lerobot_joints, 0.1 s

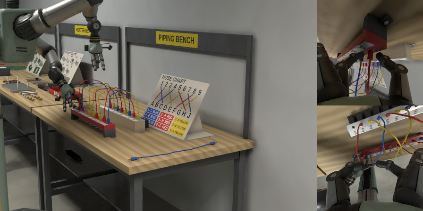R joints 123 38 -116 125 -73 18 -85, 435 -182 294, 0 -2 -100, -20 -98 2, 24, tips 0 -22 129, 23 101 131, 0 20 131, -23 101 131. L joints 58 24 -109 120 -14 -54 -7, 354 -117 79, 37 -57 -74, 82 57 -3, 28, tips 0 24 145, 23 -102 130, 0 -22 146, -23 -99 133. Torso joints 874. Base. Camera -555 -2437 608, 52 83 -21, 85 -53 0
{"right_j1.pos": 123.3, "right_j2.pos": 38.2, "right_j3.pos": -116.4, "right_j4.pos": 124.9, "right_j5.pos": -72.8, "right_j6.pos": 18.1, "right_j7.pos": -85.1, "right_grip.pos": 19, "right_thumb_x.pos": 0.0, "right_thumb_y.pos": -21.9, "right_thumb_z.pos": 129.0, "right_index_x.pos": 23.0, "right_index_y.pos": 100.9, "right_index_z.pos": 130.8, "right_middle_x.pos": 0.0, "right_middle_y.pos": 20.1, "right_middle_z.pos": 130.8, "right_ring_x.pos": -23.0, "right_ring_y.pos": 100.6, "right_ring_z.pos": 131.0, "left_j1.pos": 58.3, "left_j2.pos": 24.3, "left_j3.pos": -109.2, "left_j4.pos": 120.4, "left_j5.pos": -14.0, "left_j6.pos": -54.0, "left_j7.pos": -7.2, "left_grip.pos": 22, "left_thumb_x.pos": 0.0, "left_thumb_y.pos": 23.5, "left_thumb_z.pos": 144.6, "left_index_x.pos": 23.0, "left_index_y.pos": -102.1, "left_index_z.pos": 129.7, "left_middle_x.pos": 0.0, "left_middle_y.pos": -21.7, "left_middle_z.pos": 146.4, "left_ring_x.pos": -23.0, "left_ring_y.pos": -98.9, "left_ring_z.pos": 132.5, "t1.pos": 874.4, "forward.pos": 0.0, "left.pos": 0.0, "turn_left.pos": 0.0}

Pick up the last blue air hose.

{"right_j1.pos": 123.3, "right_j2.pos": 38.2, "right_j3.pos": -116.4, "right_j4.pos": 124.9, "right_j5.pos": -72.8, "right_j6.pos": 18.1, "right_j7.pos": -85.1, "right_grip.pos": 19, "right_thumb_x.pos": 0.0, "right_thumb_y.pos": -21.4, "right_thumb_z.pos": 129.3, "right_index_x.pos": 23.0, "right_index_y.pos": 103.2, "right_index_z.pos": 128.5, "right_middle_x.pos": 0.0, "right_middle_y.pos": 20.2, "right_middle_z.pos": 130.7, "right_ring_x.pos": -23.0, "right_ring_y.pos": 103.3, "right_ring_z.pos": 128.4, "left_j1.pos": 58.4, "left_j2.pos": 24.9, "left_j3.pos": -108.8, "left_j4.pos": 121.7, "left_j5.pos": -14.9, "left_j6.pos": -54.6, "left_j7.pos": -6.6, "left_grip.pos": 22, "left_thumb_x.pos": 0.0, "left_thumb_y.pos": 24.4, "left_thumb_z.pos": 144.6, "left_index_x.pos": 23.0, "left_index_y.pos": -103.2, "left_index_z.pos": 128.7, "left_middle_x.pos": 0.0, "left_middle_y.pos": -21.9, "left_middle_z.pos": 146.3, "left_ring_x.pos": -23.0, "left_ring_y.pos": -102.9, "left_ring_z.pos": 128.5, "t1.pos": 874.5, "forward.pos": -0.2, "left.pos": 0.0, "turn_left.pos": 0.0}
